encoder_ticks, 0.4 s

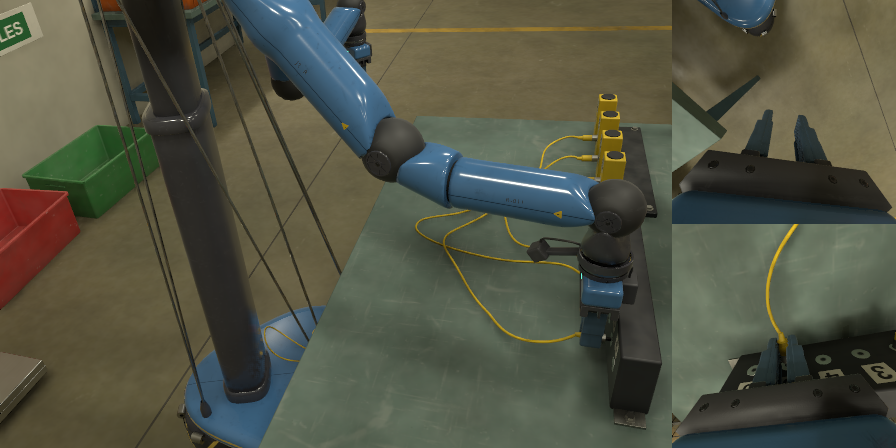R joints 34 36 56 0 -92 -14, 544 -531 856, 0 0 -100, 35 94 0, 14. L joints 56 0 113 0 -113 -32, 275 504 886, 0 1 -100, -41 91 1, 32. Torso joints 714. Base. Camera 201 -1176 1530, -2 83 -55, 99 -4 -10
2437,2457,2685,2048,1000,1894,14,2683,2053,3335,2046,764,1684,32,714,0,0,2048

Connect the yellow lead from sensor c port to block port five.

2435,2500,2601,2048,1041,1897,0,2679,2054,3334,2044,764,1688,32,714,0,0,2048
